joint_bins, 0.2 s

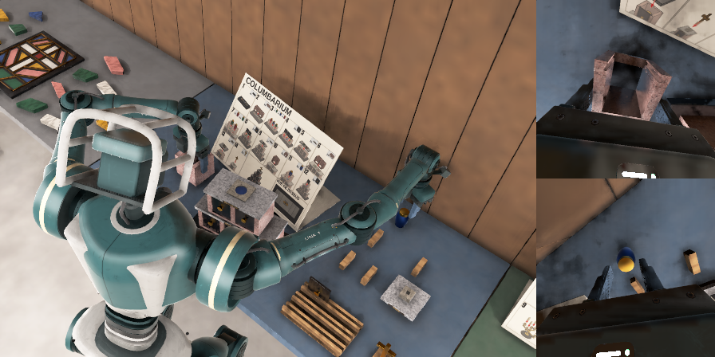R joints 89 41 -88 26 -91 90 -160, 581 -515 84, 0 0 -100, -57 -82 0, 47. L joints 92 36 -96 98 -89 85 -135, 469 139 71, 0 0 -100, -29 -96 0, 88. Torso joints 345. Base. Camera -486 -507 1308, 61 25 -75, 42 -91 4

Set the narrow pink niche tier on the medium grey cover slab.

128 128 128 128 128 128 128 109 137 127 134 129 136 138 140 181 128 128 128 128
